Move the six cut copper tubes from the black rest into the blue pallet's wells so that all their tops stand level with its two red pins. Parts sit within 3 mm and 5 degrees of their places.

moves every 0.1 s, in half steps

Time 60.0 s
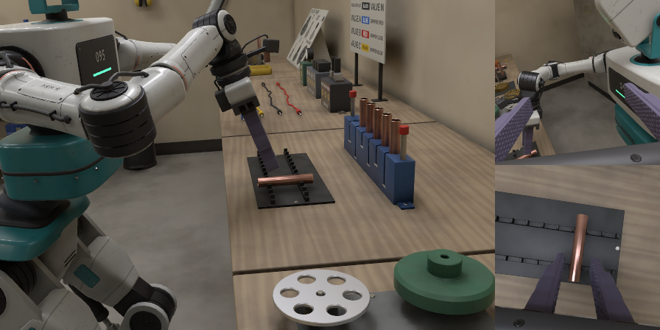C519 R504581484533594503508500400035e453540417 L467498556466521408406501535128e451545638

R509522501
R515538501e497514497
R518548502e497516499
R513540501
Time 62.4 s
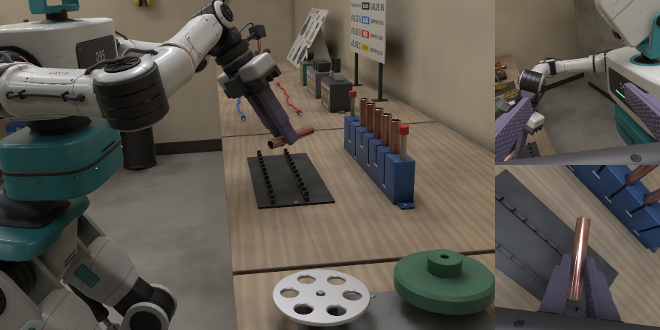C519 R514572496551586504562466429018e457531424 L467498556466521408406501535128e451545638

R543456569442412464500
R545460571437414464500
R547464570432418466500
R549468569427422465500
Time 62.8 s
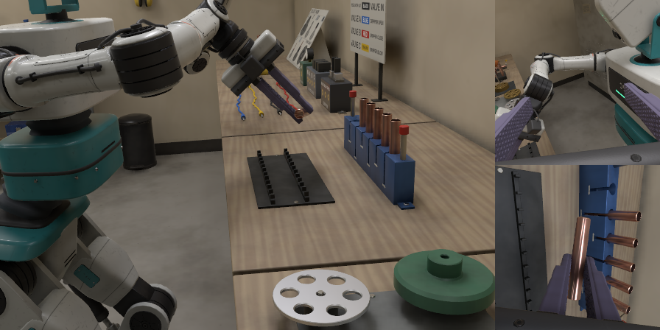C519 R523564509567574505574433492018e462522435 L467498556466521408406501535128e451545638

R551472569422426463500
R553476568420432462500
R557478566416438463500
R562480564412442464500
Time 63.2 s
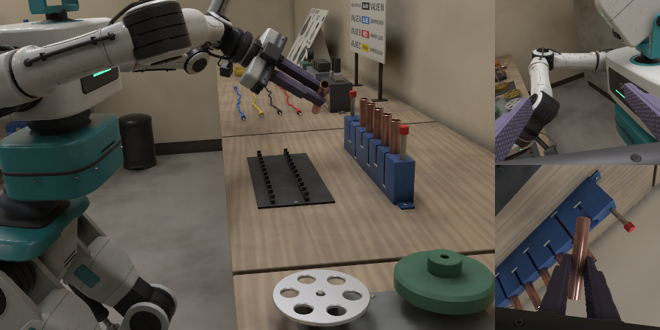C519 R536557526584554506533440573018e463513449 L467498556466521408406501535128e451545638

R567484560408448464500
R571488555412454464500
R573498541435468473500
R569510525462484484500
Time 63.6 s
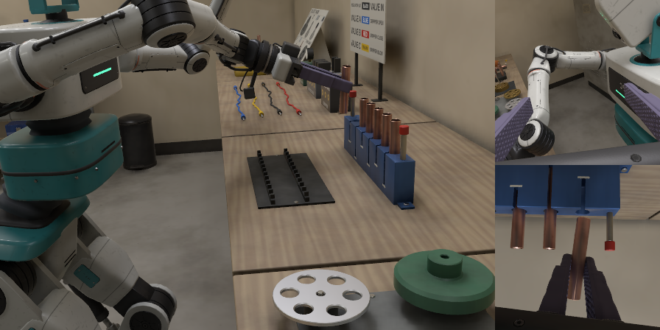C519 R551555537593536507495493600018e463510465 L467498556466521408406501535128e451545638

R543516512485492493500
R513518501
R501512497
hold
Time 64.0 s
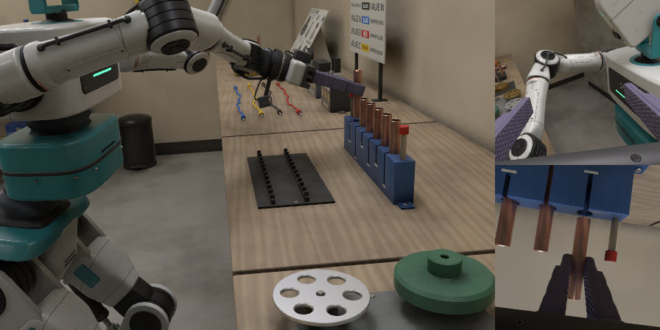C519 R556558539594533508491500600018e464513468 L467498556466521408406501535128e451545638

hold
hold
R500504500
R500508500
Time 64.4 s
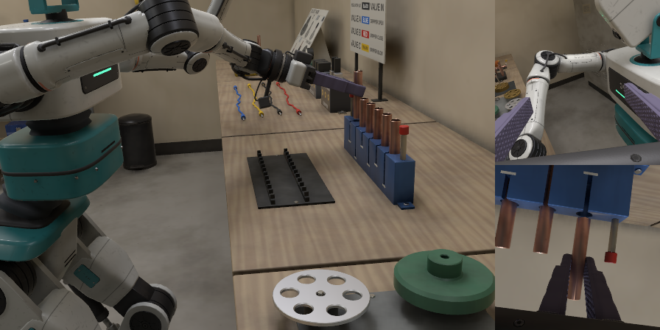C519 R557558539594534508491500600018e464513468 L467498556466521408406501535128e451545638

R500516500
R500520500
R500514500
hold
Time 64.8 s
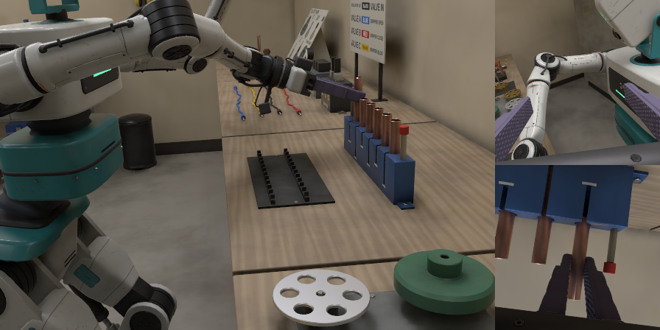C519 R557562539594534508491500600018e464515469 L467498556466521408406501535128e451545638

hold
R500508500
R500518500
R500528500
R500534500
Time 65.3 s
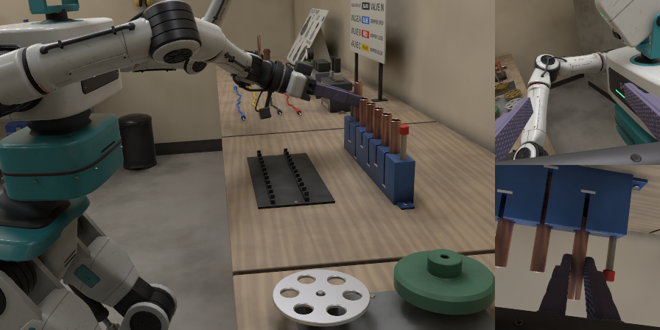C519 R557564539594534508491500600018e465517469 L467498556466521408406501535128e451545638

R500530500
R500524500
R500516500
R500510500500500500517
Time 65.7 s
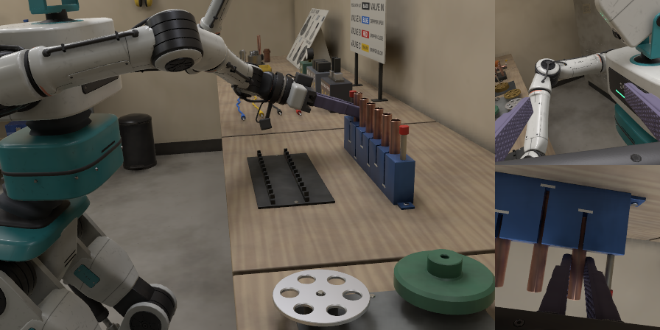C519 R557571539594534508491500600018e465520470 L467498556466521408406501535128e451545638

hold
hold
hold
hold
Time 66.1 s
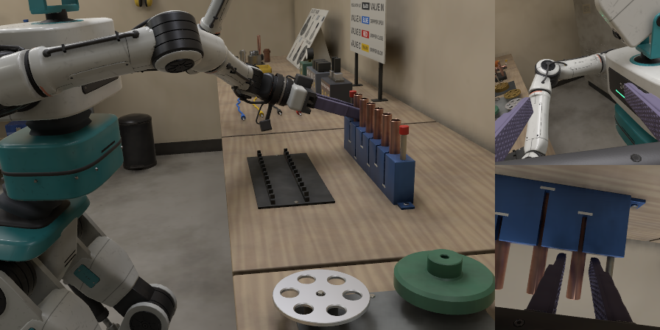C519 R557571539594534508491500600035e465520470 L467498556466521408406501535128e451545638

hold
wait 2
R489496498
R473492497
R451480495
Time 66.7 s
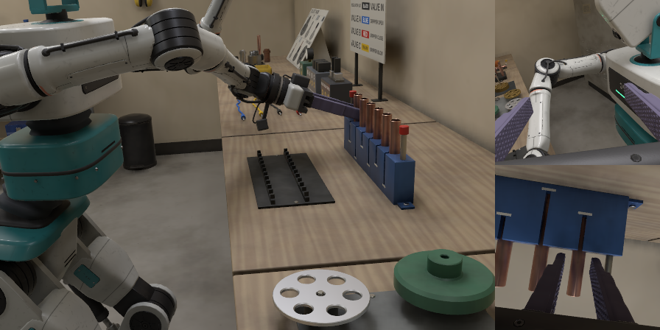C519 R554570539594534508491500600035e465519469 L467498556466521408406501535128e451545638

R432470495500500500515
R423458493
R421450493500502500529
R430442494
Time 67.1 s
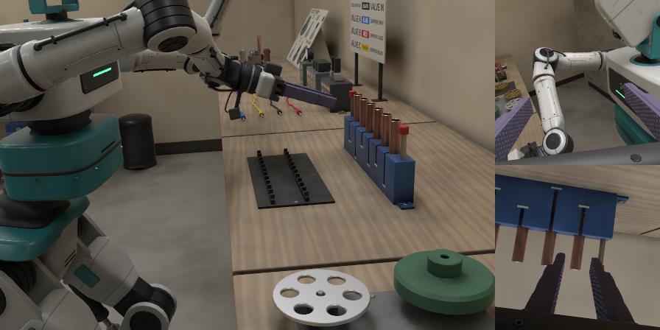C519 R538562537594533508491500600035e463510464 L467498556466521408406501535128e451545638

R443442496500502500530
R462454495e485460493
R478470498
R491486499
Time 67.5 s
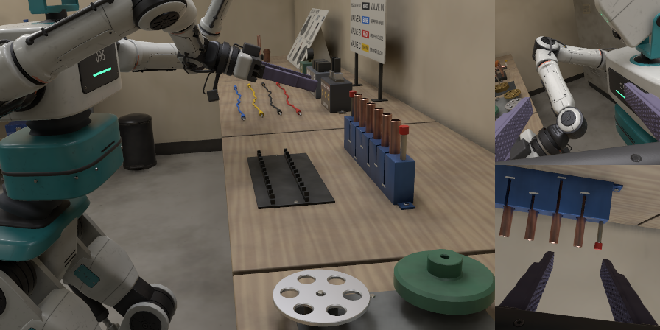C519 R529552537594533508492500600065e460502462 L467498556466521408406501535128e451545638

R498496501
hold
hold
hold
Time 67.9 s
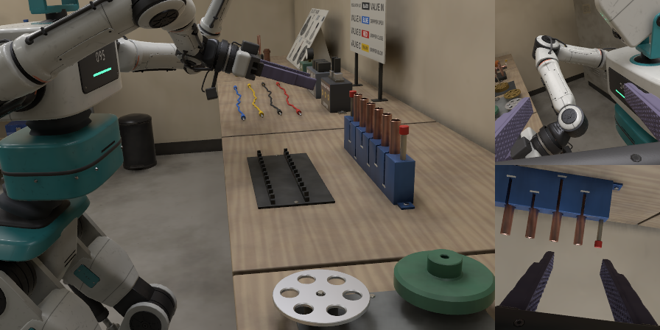C519 R528551537594533508492500600065e460501462 L467498556466521408406501535128e451545638

hold
hold
hold
hold
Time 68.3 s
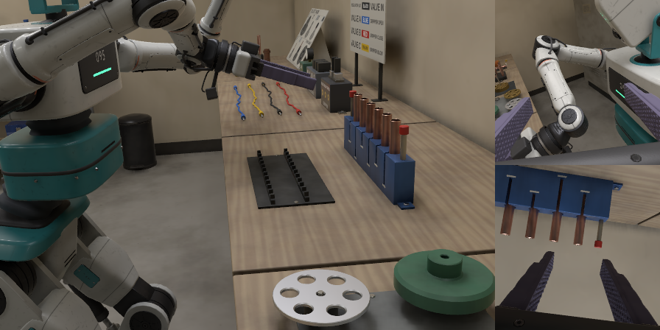C519 R528551537594533508492500600065e460501462 L467498556466521408406501535128e451545638

done
